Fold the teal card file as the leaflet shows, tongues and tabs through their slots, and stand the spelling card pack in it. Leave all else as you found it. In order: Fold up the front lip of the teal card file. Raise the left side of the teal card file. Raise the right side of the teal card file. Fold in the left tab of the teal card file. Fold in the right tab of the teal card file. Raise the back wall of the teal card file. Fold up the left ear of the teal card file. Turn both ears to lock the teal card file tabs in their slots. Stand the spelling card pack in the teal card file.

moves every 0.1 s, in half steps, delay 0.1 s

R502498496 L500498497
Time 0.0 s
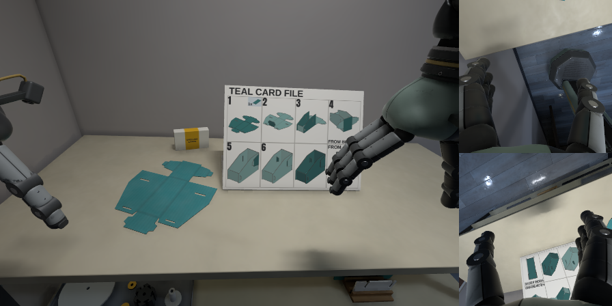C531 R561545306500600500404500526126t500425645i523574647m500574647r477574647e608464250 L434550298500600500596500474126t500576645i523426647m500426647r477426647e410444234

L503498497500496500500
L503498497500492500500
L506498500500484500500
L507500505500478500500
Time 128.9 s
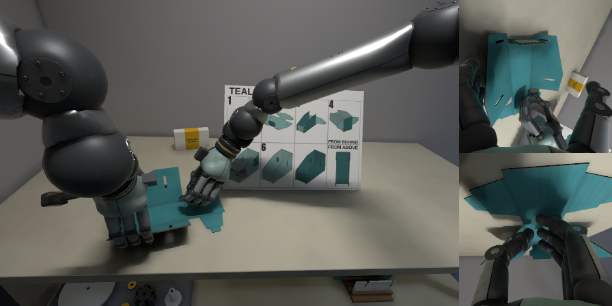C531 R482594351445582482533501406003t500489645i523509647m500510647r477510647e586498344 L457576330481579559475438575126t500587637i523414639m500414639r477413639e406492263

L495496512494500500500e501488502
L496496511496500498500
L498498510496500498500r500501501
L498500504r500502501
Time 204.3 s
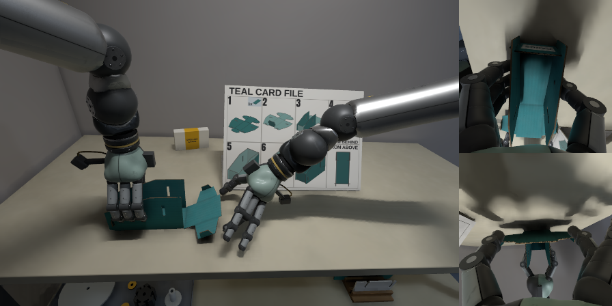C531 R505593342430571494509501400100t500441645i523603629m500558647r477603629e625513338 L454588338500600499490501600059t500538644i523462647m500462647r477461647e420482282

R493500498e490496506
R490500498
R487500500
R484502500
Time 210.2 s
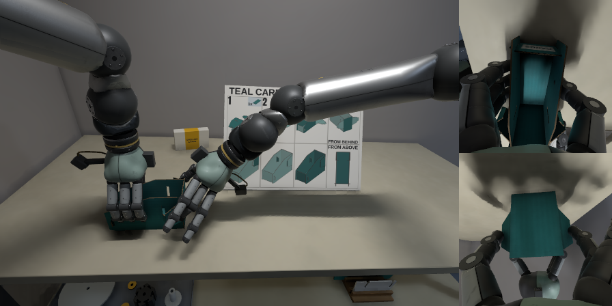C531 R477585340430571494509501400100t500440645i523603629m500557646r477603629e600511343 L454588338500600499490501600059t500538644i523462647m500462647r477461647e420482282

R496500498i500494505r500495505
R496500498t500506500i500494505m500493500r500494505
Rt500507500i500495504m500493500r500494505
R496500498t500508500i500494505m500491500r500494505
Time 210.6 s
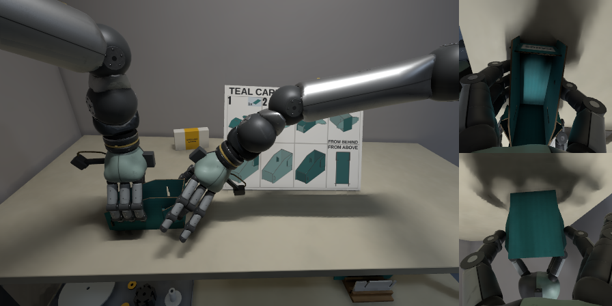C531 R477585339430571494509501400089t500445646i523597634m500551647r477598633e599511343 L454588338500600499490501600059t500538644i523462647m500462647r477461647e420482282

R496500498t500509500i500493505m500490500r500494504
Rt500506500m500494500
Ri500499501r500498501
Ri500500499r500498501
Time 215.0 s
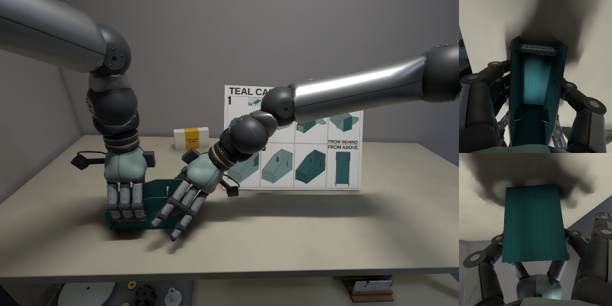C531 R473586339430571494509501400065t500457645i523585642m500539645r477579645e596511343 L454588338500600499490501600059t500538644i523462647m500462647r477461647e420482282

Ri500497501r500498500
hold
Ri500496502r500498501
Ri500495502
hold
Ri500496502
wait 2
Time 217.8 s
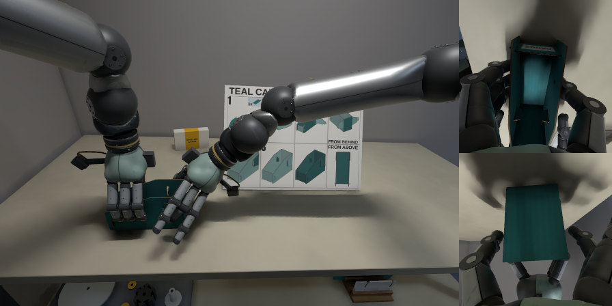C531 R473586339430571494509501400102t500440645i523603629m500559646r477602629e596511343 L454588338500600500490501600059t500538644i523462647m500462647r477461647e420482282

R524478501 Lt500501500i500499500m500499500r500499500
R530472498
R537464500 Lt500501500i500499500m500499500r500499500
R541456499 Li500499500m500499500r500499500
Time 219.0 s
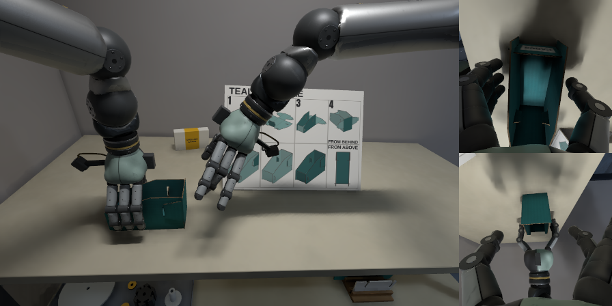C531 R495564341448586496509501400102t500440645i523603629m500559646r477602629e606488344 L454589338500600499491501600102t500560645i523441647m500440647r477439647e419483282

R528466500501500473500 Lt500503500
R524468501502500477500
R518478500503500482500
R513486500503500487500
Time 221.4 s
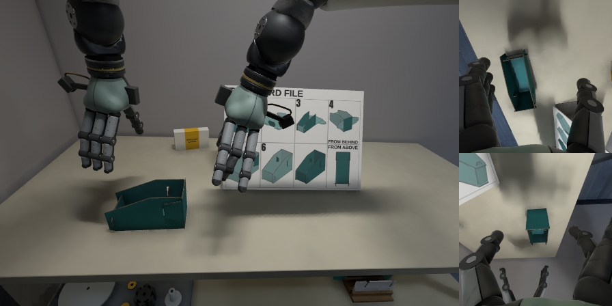C531 R502557342466594498509501400102t500440645i523603629m500559646r477602629e599477343 L445557352492600505521496598126t500576645i523426647m500426646r477426647e426463281

L474494537507528512500
L476494536507528512500
L474496537507528512500
L475496539507528512500
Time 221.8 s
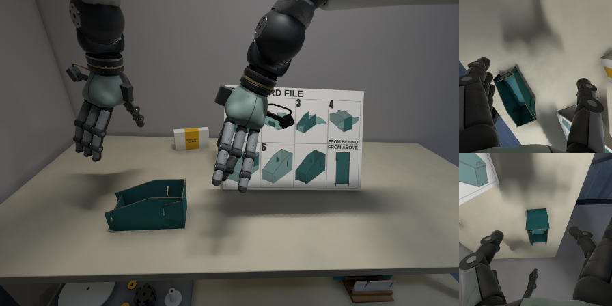C531 R502557342466594498509501400102t500440645i523603629m500559646r477602629e599477343 L438556362485598514545495589126t500576645i523426647m500426646r477426647e430462284

L474496540507528512500e506516513
L475496539507528512500
L473498536507528512500
L473496536507528512500e499514508
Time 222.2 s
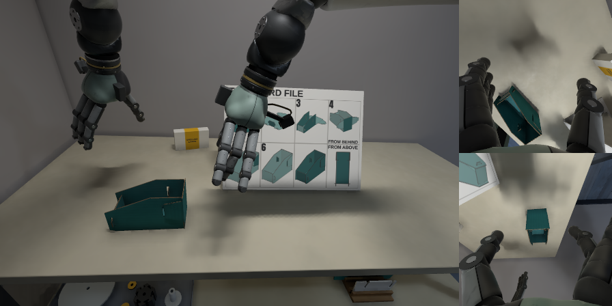C531 R502557342466594498509501400102t500440645i523603629m500559646r477602629e599477343 L432556371480596522563495577126t500576645i523426647m500426646r477426647e431464286

L474496535507528512500
L473496536507526512500e499518508
L477494535506524510500
L480494532508522509500e501518507
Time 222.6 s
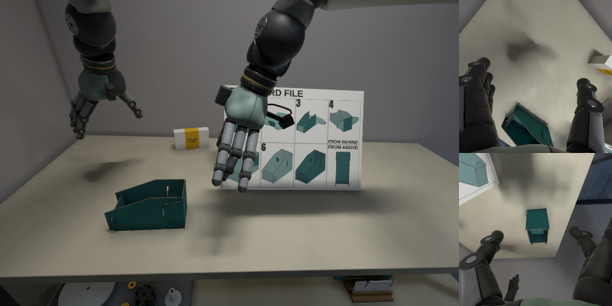C531 R502557342466594498509501400102t500440645i523603629m500559646r477602629e599477343 L426556380478593530578498563126t500576645i523426647m500426646r477426647e431466287

L487494524506518508500
L492496512504512505500e498516504
L497494505503506503500
hold
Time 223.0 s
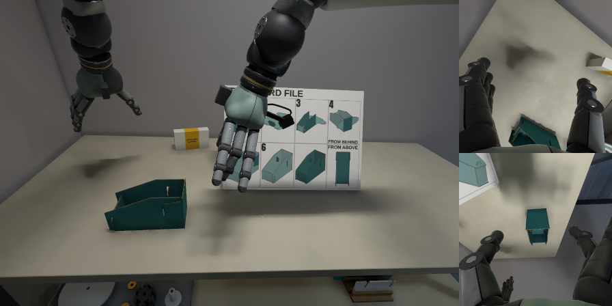C531 R502557342466594498509501400102t500440645i523603629m500559646r477602629e599477343 L423555384477591535584499555126t500576645i523426647m500426646r477426647e430468287

hold
hold
B500500496
B500500483
B500500465
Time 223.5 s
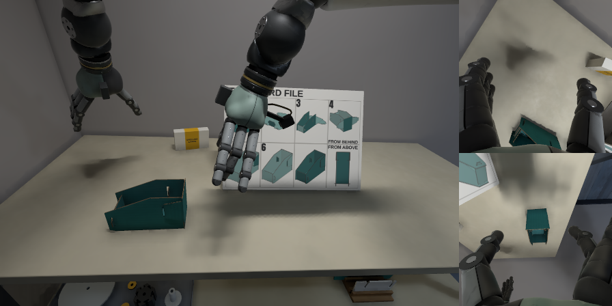C531 R502557342466594498508501400102t500440645i523603629m500559646r477602629e600477343 L424555384477591536584499555126t500576645i523426647m500426646r477426647e430468287

L507498499 B500500450
B500500441
B500500437
B500500442
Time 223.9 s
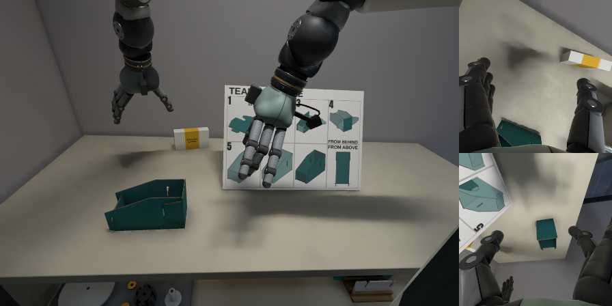C531 R519557347467594503495501400102t500440645i523603629m500559646r477602629e616477334 L447555400483591538591499543126t500576645i523426647m500426646r477426647e440468303

B500500452
B500500467
B500500484
hold
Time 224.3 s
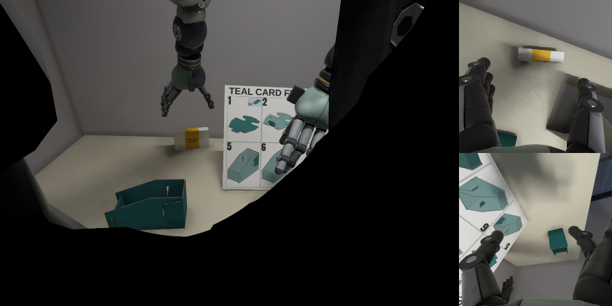C531 R537557349467594508480501402102t500440645i523603629m500559646r477602629e631477323 L474555412488591540596500529126t500576645i523426647m500426646r477426647e452468317

hold
hold
hold
hold
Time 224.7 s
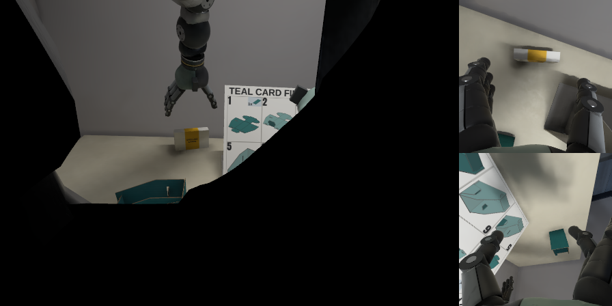C531 R538557349467594508480501402102t500440645i523603629m500559646r477602629e631477322 L475555412488591541596500529126t500576645i523426647m500426646r477426647e453468318

Li500498499r500499499
Li500491496r500492496
Li500486493r500484492
Li500481490r500483491
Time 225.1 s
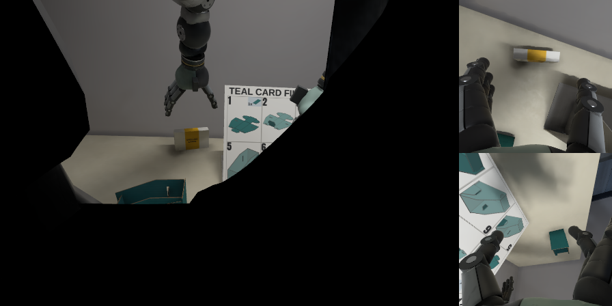C531 R538557350467594508480501402102t500440645i523603629m500559646r477602629e631477322 L475555412488591541596500528126t500576645i523424646m500426646r477424646e453468318

Li500483489r500483489
Li500488491r500487491
Li500495496r500490492
hold
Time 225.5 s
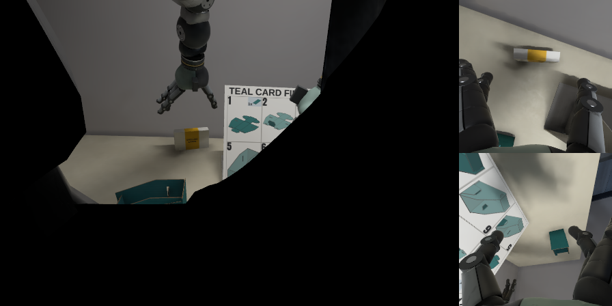C531 R538557350467594508480501402102t500440645i523603629m500559646r477602629e631477322 L475555412488591541596500529126t500576645i523405635m500426646r477403634e453468318

hold
L501502502i500496496e511516504
L500508506i500496497
L497516513
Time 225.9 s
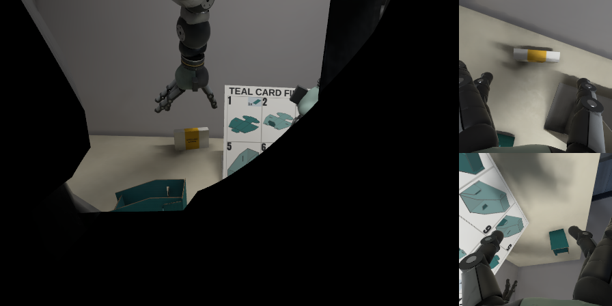C531 R538557349467594508480501402102t500440645i523603629m500559646r477602629e631478322 L475556413488591541596500529126t500576645i523401632m500426646r477398629e454471318

L497520521
L495532522
L496532527
L495534528
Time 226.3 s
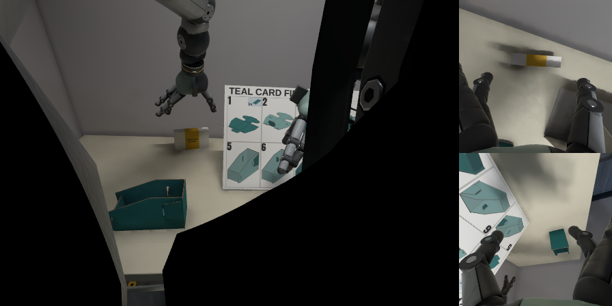C531 R538557350467594508480501402102t500440645i523603629m500559646r477602629e631478322 L474561417488591540596500529126t500576645i523398629m500426646r477397629e457474320

L495534525
L497534521501498502500e530550520
L497536515
L498538510
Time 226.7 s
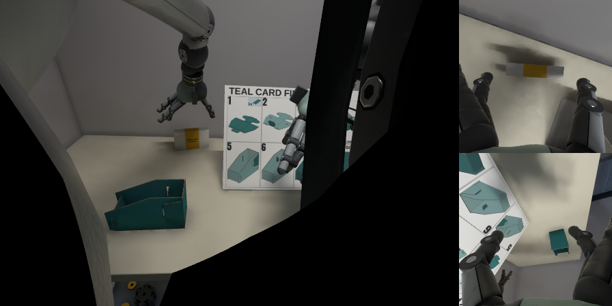C531 R538557350467594508480501402102t500440645i523603629m500559646r477602629e631478322 L473568423488591540596500529126t500576645i523398629m500426646r477397629e462482324

L499532508
L498522504
L497514500
L499506498
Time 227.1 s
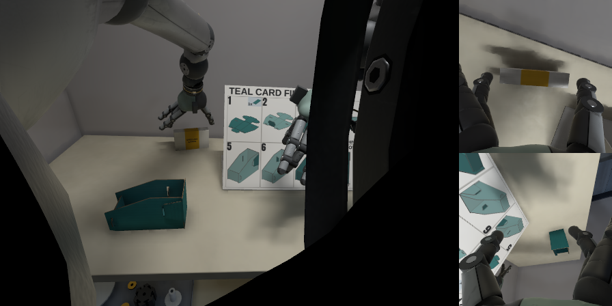C531 R538557350467594508480501402102t500440645i523603629m500559646r477602629e631478322 L472576426488591540596500529126t500576645i523398629m500426646r477397629e466488326

hold
hold
hold
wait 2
L500496494
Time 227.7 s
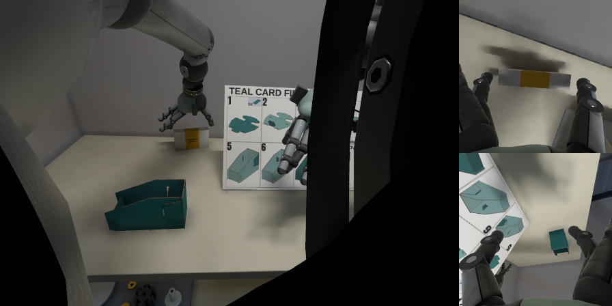C531 R538557350467594508480501402102t500440645i523603629m500559646r477602629e631478322 L472577426488591541596500529126t500576645i523398629m500426646r477397629e466489326

hold
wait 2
L500500497
L502502496
L500506494
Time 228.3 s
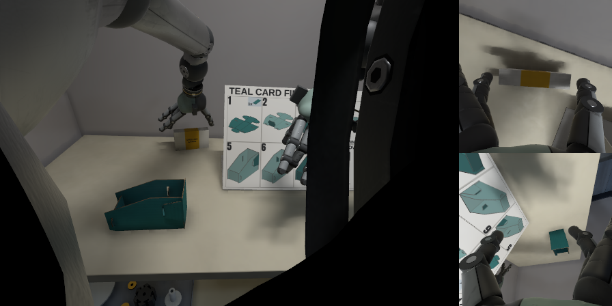C531 R538557350467594508480501402102t500440645i523603629m500559646r477602629e631478322 L472577426488591540596500529126t500576645i523398629m500426646r477397629e466489326

L499508496
L499510496
L500508497
L500508497
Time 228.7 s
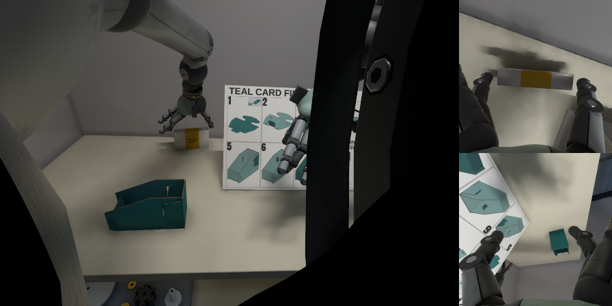C531 R538557350467594508480501402102t500440645i523603629m500559646r477602629e631478322 L472579426488591540596500529126t500576645i523398629m500426646r477397629e466490326

L500508497
L499508496
L500508494
L502508496
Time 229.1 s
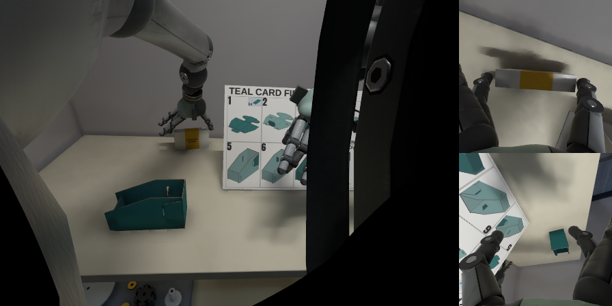C531 R538557350467594508480501402102t500440645i523603629m500559646r477602629e631478322 L472582426488591541596500529126t500576645i523398629m500426646r477397629e466492326

L502508496
L500506494
L499502496
Lt500499500
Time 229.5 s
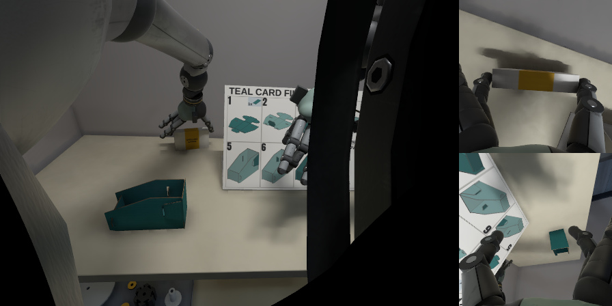C531 R538557350467594508480501402102t500440645i523603629m500559646r477602629e631478322 L472584426488591541596500529126t500576645i523398629m500426646r477397629e466493326

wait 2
Lm500504500
Lm500507500
Lm500510500
Lt500498501m500501501
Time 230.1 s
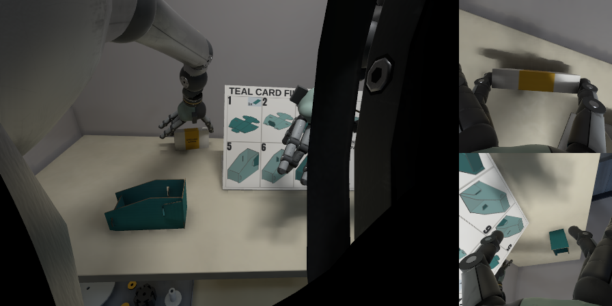C531 R538557350467594508480501402102t500440645i523603629m500559646r477602629e631478322 L472584426488591540596500529126t500576644i523398629m500432646r477397629e466493326

Lt500491503i500502502m500508503r500502502
Lt500484505i500506505m500519505r500506505
Lt500481506m500527505
Lt500484505i500506505r500506505
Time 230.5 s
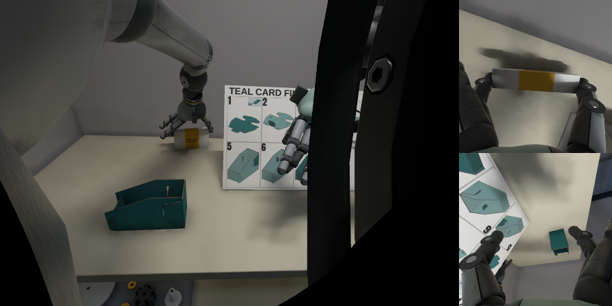C531 R538557349467594508480501402102t500440645i523603629m500559646r477602629e631478322 L472584426488591541596500529124t500573645i523401632m500432647r477401632e466493326

Lt500483504i500506505m500528504r500506505
Li500506505r500507505
Li500506505m500527504r500507505
hold
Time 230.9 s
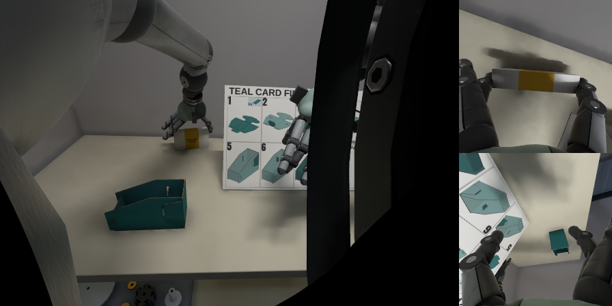C531 R538557350467594508480501402102t500440645i523603629m500559646r477602629e631478322 L472584426487591540596500529123t500572645i523408638m500432647r477409639e466493326

Lr500505503
hold
hold
Lt500485505r500503502
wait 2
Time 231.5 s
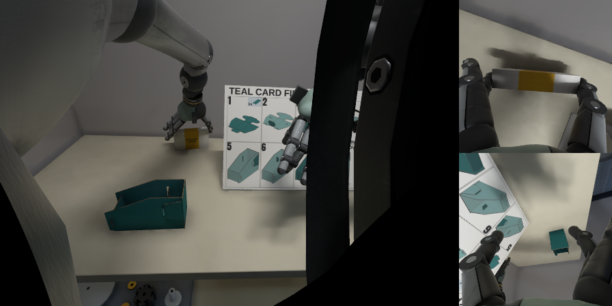C531 R538557350467594508480501402102t500440645i523603629m500559646r477602629e631478322 L472584426487591540596500529122t500572645i523413641m500432647r477415642e466493326

L502494496m500528504r500500499
L500488497
L499480496m500527504r500501500
L499474496r500504502
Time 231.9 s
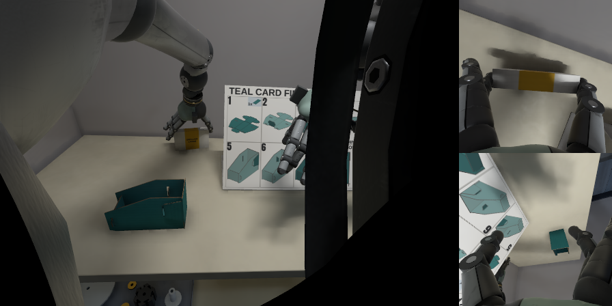C531 R538557350467594508480501402102t500440645i523603629m500559646r477602629e631478322 L472583426487591540596500529122t500572646i523413641m500432647r477417642e466492326

L500472494r500505503
L500470497
L502470499
L502474499
